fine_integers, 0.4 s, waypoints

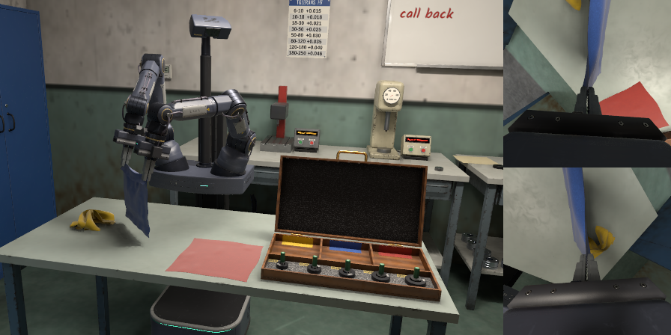R 482 -163 248, 18 -19 -97, 69 -68 26, 2. L 641 1 248, 19 -18 -97, -69 68 -26, 2. Base. Camera 1917 612 636, -95 -18 -24, -20 98 3
48151,-16348,24804,26732,11117,1402,211,64078,96,24782,-11627,27836,-3679,211,0,0,0

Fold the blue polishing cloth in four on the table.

46716,-14841,21547,26729,11119,1399,0,62531,1504,21539,-11634,27830,-3692,0,1,4,-1
